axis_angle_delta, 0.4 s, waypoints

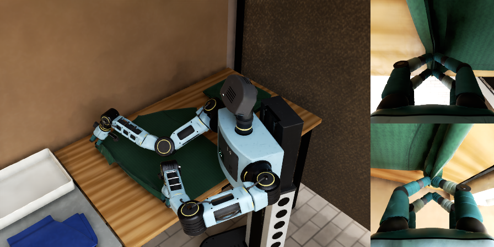R 610 -523 93, 40 -34 -85, 65 76 1, 0, tips 18 -10 129, 19 6 128, -19 5 128, -19 -5 128. L 345 -63 28, 0 0 -100, -94 -35 0, 0, tips 19 10 129, 19 -6 127, -19 -8 128, -19 8 128. Base. Camera 568 989 1364, -21 -74 -64, -95 31 -4

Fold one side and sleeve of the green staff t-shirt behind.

right position: -3.3 -1.3 2.8; rotation: 0.08 0.06 -1.00 7.1; thumb: 0.0 2.3 -1.4; index: 0.0 -3.1 -2.3; middle: 0.0 -3.1 -2.3; ring: 0.0 3.1 -2.4
left position: -0.6 -0.2 0.6; thumb: 0.0 -2.2 -1.2; index: 0.0 3.1 -2.2; middle: 0.0 3.3 -2.4; ring: 0.0 -3.3 -2.4
base: 0.0 0.0 0.0
